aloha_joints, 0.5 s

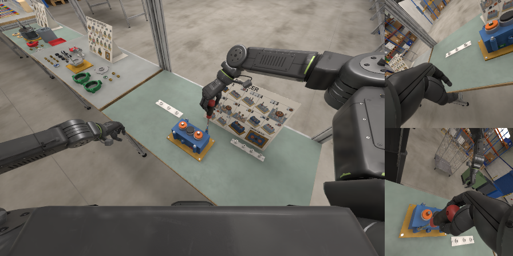R joints 99 32 -108 83 135 -66 -78, 507 -76 1146, 0 -2 -100, -41 91 -1, 26, tips 12 20 104, 20 60 105, 5 57 105, -8 34 54, -18 33 48. L joints 35 87 -61 127 42 -42 50, 421 324 1042, 0 0 -100, -99 17 0, 10, tips 13 -24 105, 13 -56 106, 5 -37 62, -9 -34 55, -18 -33 50. Torso joints 893. Base. Head 0 56. Camera 126 2 1550, 56 0 -83, 0 -100 0
[0.606, 1.514, -1.071, 2.215, 0.732, -0.738, 0.868, 0.12, 0.013, -0.024, 0.105, 0.013, -0.056, 0.106, 0.005, -0.037, 0.062, -0.009, -0.034, 0.055, -0.018, -0.033, 0.050, 1.719, 0.564, -1.889, 1.442, 2.362, -1.156, -1.360, 0.33, 0.012, 0.020, 0.104, 0.020, 0.060, 0.105, 0.005, 0.057, 0.105, -0.008, 0.034, 0.054, -0.018, 0.033, 0.048, 0.893, 0.000, 0.000, 0.000, 0.000, 0.976]

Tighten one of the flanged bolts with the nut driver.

[0.608, 1.511, -1.069, 2.211, 0.738, -0.739, 0.862, 0.12, 0.013, -0.023, 0.105, 0.013, -0.055, 0.106, 0.005, -0.036, 0.062, -0.009, -0.034, 0.055, -0.018, -0.033, 0.050, 2.159, 0.551, -2.436, 1.905, 1.866, -0.323, 0.102, 0.13, 0.015, 0.045, 0.095, 0.018, 0.046, 0.101, 0.005, 0.048, 0.102, -0.008, 0.034, 0.051, -0.017, 0.033, 0.045, 0.892, 0.000, 0.000, 0.000, -0.002, 0.976]
